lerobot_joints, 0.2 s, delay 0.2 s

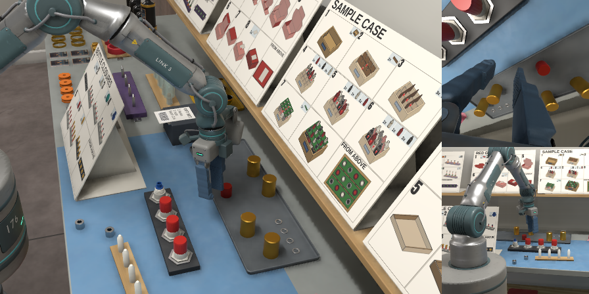R joints -7 46 85 -5 45 39, 677 61 82, 8 -5 -100, 48 88 -1, 38. Torso joints 167. Base. Camera 713 -993 881, -2 84 -54, 100 4 2
{"j1.pos": -6.7, "j2.pos": 45.9, "j3.pos": 84.9, "j4.pos": -5.0, "j5.pos": 45.0, "j6.pos": 38.7, "grip.pos": 42, "t1.pos": 166.6, "forward.pos": 0.0, "left.pos": 0.0, "turn_left.pos": 0.0}

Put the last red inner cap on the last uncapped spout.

{"j1.pos": -9.6, "j2.pos": 47.6, "j3.pos": 82.4, "j4.pos": -1.8, "j5.pos": 43.5, "j6.pos": 11.9, "grip.pos": 42, "t1.pos": 166.6, "forward.pos": 0.2, "left.pos": 0.0, "turn_left.pos": 0.0}
